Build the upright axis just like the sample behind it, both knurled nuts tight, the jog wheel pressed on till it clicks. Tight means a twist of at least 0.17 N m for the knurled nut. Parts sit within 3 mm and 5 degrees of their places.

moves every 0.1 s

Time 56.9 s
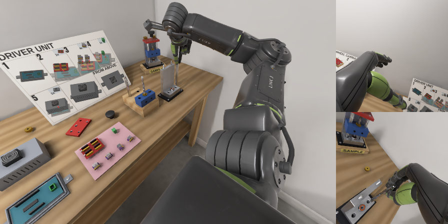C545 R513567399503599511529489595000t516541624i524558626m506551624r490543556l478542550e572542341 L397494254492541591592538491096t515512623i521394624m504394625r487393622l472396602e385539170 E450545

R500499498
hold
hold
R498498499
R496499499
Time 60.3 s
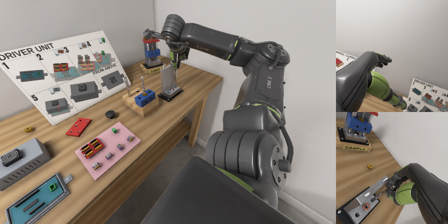C545 R512574399503599511529489595000t516541624i524558626m506551624r490543556l478542550e572543341 L397494254492541591592538491096t515512623i521394624m504394625r487393622l472396602e385539170 E450545

R500501498
R500503498
R500503498
R500502498t501510496i498489496
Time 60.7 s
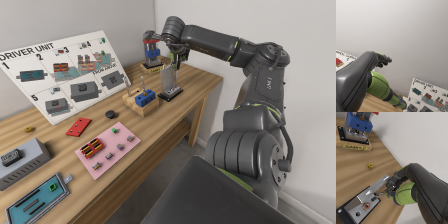C545 R512575399503599511529489595000t516541624i524558626m506551624r490543556l478542550e573544341 L397494254492541591592538491096t515512623i521394624m504394625r487393622l472396602e385539171 E450545

R500500499t500503499i499496499
Rt500499500i500501500m500501500
Rt500497500i499503500m500504500
R500498499t500495500i500505500m500506500
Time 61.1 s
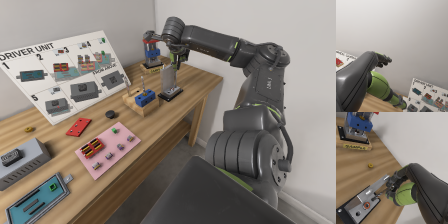C545 R512575399503599511529489595004t516538624i524561626m506552624r490543556l478542550e573544341 L397494254492541591592538491096t515512623i521394624m504394625r487393622l472396602e385539171 E450545

R500494500t499489500i500509499m500515501r500498504l500498503
R500490500i500507499m500515501r500499504l500499503
R499484499t500494500i500504499m500508501r500498507l501498506
R499479498m500501501l501499503
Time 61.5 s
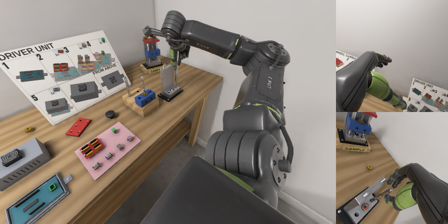C545 R512570399503599511529489595024t515528624i524568625m506567625r490541562l478540555e572543341 L397494254492541591592538491096t515512623i521394624m504394625r487393622l472396602e385539170 E450545

R500476499i500498500r500500504l501498503
R500478499r500500502l501499503
R500486499i500498501r500500502
Rr500500502
